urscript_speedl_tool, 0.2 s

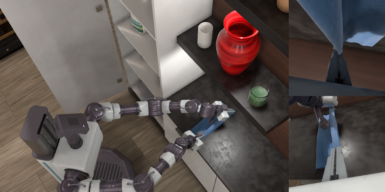R 154 1989 841, 60 61 52, 66 0 -75, 2. L 335 1991 982, 73 63 26, -33 0 94, 2. Camera 2037, -8 87 49, 100 9 0

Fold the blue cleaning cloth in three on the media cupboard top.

speedl(in_tool([-0.001, -0.021, 0.006, 0.00, 0.03, 0.00]), a=5) # right
rq_move(244) # right
speedl(in_tool([0.005, 0.026, -0.006, -0.06, 0.03, -0.03]), a=5) # left
rq_move(245) # left
